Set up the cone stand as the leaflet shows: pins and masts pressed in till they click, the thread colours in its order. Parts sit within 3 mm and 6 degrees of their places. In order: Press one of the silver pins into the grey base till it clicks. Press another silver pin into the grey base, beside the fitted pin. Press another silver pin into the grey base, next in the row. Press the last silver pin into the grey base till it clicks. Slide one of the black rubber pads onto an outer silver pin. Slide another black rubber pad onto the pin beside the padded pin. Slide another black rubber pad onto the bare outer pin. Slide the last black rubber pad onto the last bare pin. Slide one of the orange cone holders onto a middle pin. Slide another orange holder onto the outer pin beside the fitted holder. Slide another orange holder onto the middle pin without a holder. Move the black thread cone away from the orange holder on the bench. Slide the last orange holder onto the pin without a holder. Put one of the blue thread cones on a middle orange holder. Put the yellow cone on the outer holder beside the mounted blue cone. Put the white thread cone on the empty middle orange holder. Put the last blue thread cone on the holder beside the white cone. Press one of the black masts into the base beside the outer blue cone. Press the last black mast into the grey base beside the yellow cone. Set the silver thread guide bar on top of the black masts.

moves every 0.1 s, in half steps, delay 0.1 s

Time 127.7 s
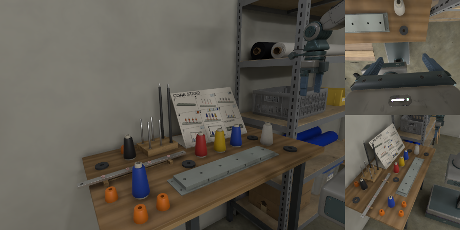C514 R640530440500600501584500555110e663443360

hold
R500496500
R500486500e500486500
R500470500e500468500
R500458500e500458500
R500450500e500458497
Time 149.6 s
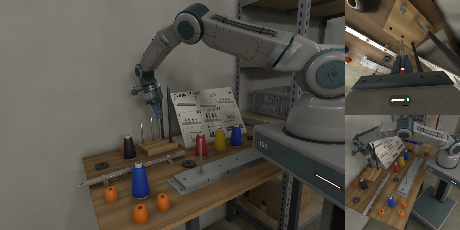C514 R484555467525597493526500597009e519466407

R536486418
R558486411e522426429
R572490413
R580500417
R586508421
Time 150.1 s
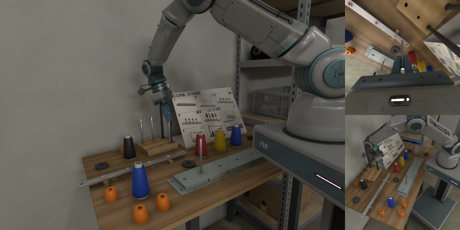C514 R498552445524597494526500597009e524449391

R589512426
R591510432
R596508438
R598506441
R593506448
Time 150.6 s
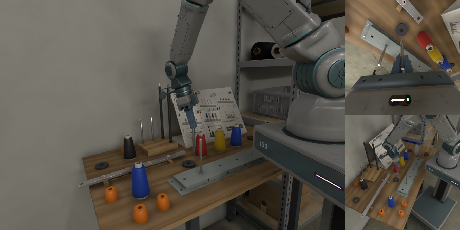C514 R523556426524597493526500597009e536434381

R586508455e532474483
R565510466e520486487
R540510477e511492494
R520504490e504496499
Re500498500
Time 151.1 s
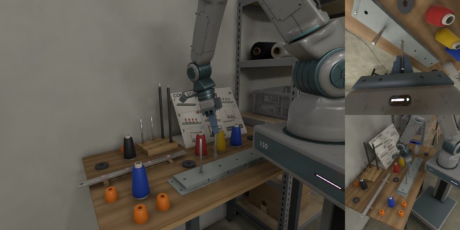C514 R540558416525597493526500597009e544428377

R500500500
hold
hold
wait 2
R506506498
R512512499
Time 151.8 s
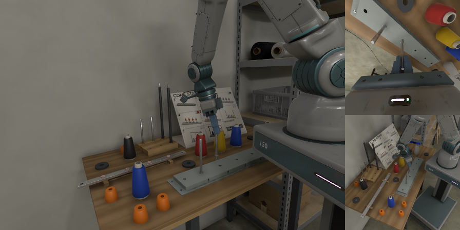C514 R540558416525597493526500597009e544428377

R514518499
R513522498
R510520497
R506514498
R502510499
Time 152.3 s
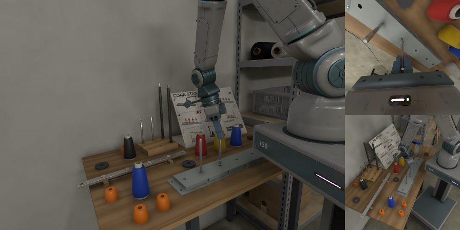C514 R544564416525597493526500597009e542430380

R500510500
R500512500
R500512500
R500508500
hold
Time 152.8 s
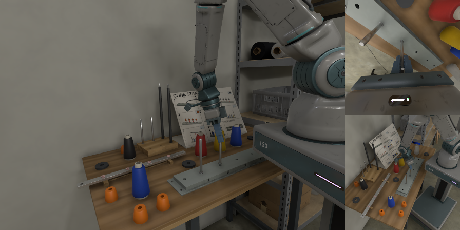C514 R544566416525597493526500597009e539431381

hold
R500508500
R499514498502500499500
R499516498
R500518500
R500518500
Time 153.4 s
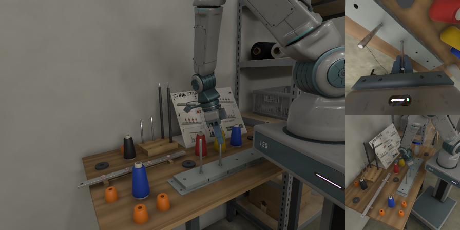C514 R543568416525597494526499597009e538433382

R500514500
hold
hold
R500504500
R502496499
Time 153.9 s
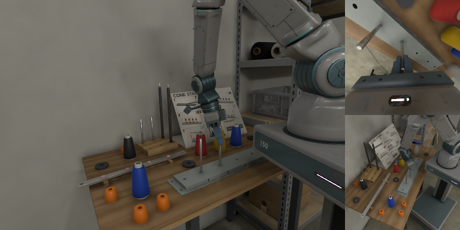C514 R543569416525597494526499597009e537433382

R502494499
hold
hold
R500494500499500498500
hold
